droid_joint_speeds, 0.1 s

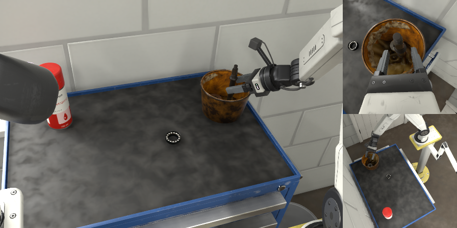R joints 20 28 117 92 46 -138, 598 -28 91, 62 55 -56, 66 -75 0, 48. Camera -85 383 679, 70 -24 -67, -29 -96 3

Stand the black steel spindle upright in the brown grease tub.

[0.22, -0.32, 0.11, -0.37, 0.13, 0.28, 0.29]
